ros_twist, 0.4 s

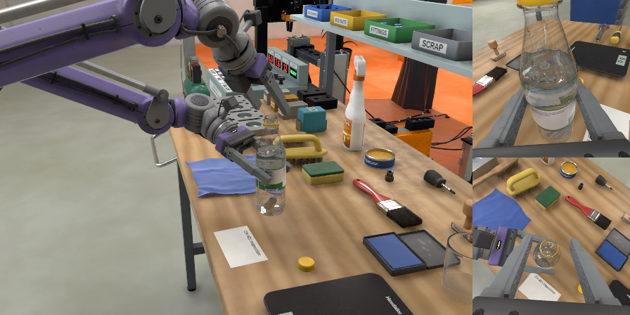R 696 34 1154, 53 39 -75, 62 -78 3, 55. L 706 27 1012, 54 -77 -35, -82 -57 0, 59. Camera 441 -743 1415, 21 89 -41, 97 -24 -2

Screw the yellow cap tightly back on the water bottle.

right_twist: {linear: {x: -0.018, y: -0.057, z: 0.056}, angular: {x: -0.66, y: -0.31, z: 0.87}}
right_gripper: {position: 0.055}
left_twist: {linear: {x: -0.031, y: -0.004, z: -0.001}, angular: {x: 0.00, y: 0.00, z: 0.00}}
left_gripper: {position: 0.049}
